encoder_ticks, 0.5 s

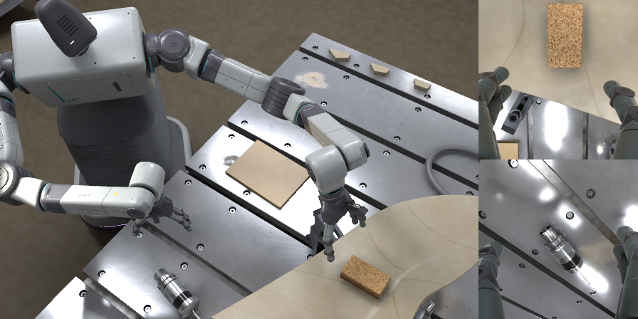R joints 102 -3 -76 72 -110 98 162, 579 153 213, 0 0 -100, 0 100 0, 126, tips 0 -75 146, 12 74 147, -12 74 147. L joints 89 58 -26 65 -133 97 -60, 764 615 343, 29 21 -93, 67 -74 4, 110, tips 0 63 147, 12 -64 148, -12 -64 148. Torso joints 31. Camera 1385 320 1540, -60 5 -80, 14 99 -5
3206,2016,1178,2868,795,3164,3886,126,0,-75,146,12,74,147,-12,74,147,3058,2710,1755,2785,539,3151,1365,110,0,63,147,12,-64,148,-12,-64,148,31

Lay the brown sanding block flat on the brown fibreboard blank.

3205,2016,1178,2868,795,3164,3886,126,0,-75,146,12,74,147,-12,74,147,3122,2645,1729,2648,469,3078,1342,98,0,58,146,12,-57,146,-12,-57,146,31
